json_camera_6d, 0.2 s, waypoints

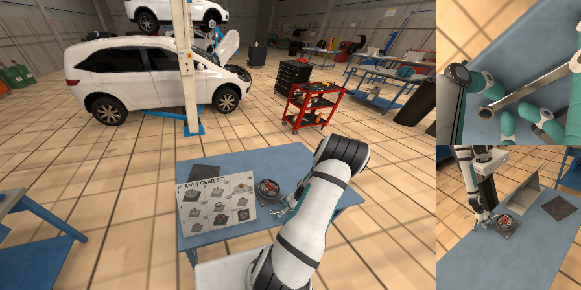R 445 400 905, -1 75 67, -16 -66 74, 24, tips 0 -20 133, 108 -36 133, 12 16 133, -12 16 132, -105 -34 136. Base. Camera 883, 0 -78 -63
{"arm": {"position": [0.445, 0.400, 0.905], "rotation": [-0.986, 0.105, -0.127, -0.165, -0.657, 0.736], "gripper": 0.024, "thumb": [0.000, -0.020, 0.133], "index": [0.108, -0.036, 0.133], "middle": [0.012, 0.016, 0.133], "ring": [-0.012, 0.016, 0.132], "little": [-0.105, -0.034, 0.136]}, "base": [0.000, 0.000, 0.000]}

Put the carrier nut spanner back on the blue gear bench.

{"arm": {"position": [0.444, 0.400, 0.905], "rotation": [-0.987, 0.103, -0.127, -0.163, -0.663, 0.731], "gripper": 0.024, "thumb": [0.000, -0.021, 0.133], "index": [0.114, -0.038, 0.128], "middle": [0.012, 0.016, 0.133], "ring": [-0.012, 0.016, 0.132], "little": [-0.117, -0.038, 0.124]}, "base": [0.000, 0.000, 0.000]}
